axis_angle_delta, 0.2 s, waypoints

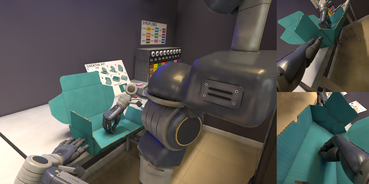R 533 49 896, 1 11 -99, 5 99 11, 0, tips 13 50 121, 21 46 124, 4 49 124, -13 51 122, -28 53 109. L 440 286 884, 29 -31 -91, -61 67 -42, 28, tips 55 -104 74, 27 -143 97, 4 -151 106, -18 -145 97, -40 -123 85. Base. Camera -110 499 1368, 68 -66 -31, -69 -72 4

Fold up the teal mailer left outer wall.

right position: -0.2 -0.3 -1.4; rotation: -0.94 0.26 -0.20 1.1; thumb: 0.6 2.5 -1.6; index: -0.3 -1.5 -0.8; middle: 0.1 -0.7 -0.3; ring: 0.0 0.1 0.0; little: 0.0 0.0 0.0
left position: -0.7 1.8 -0.8; rotation: 0.34 0.35 -0.87 1.8; gripper: 2.7; thumb: 0.1 0.1 0.0; index: 0.1 0.0 0.0; middle: 0.0 -0.2 -0.3; ring: 0.0 0.0 -0.1; little: 0.0 0.0 0.0
base: 0.0 0.0 0.0
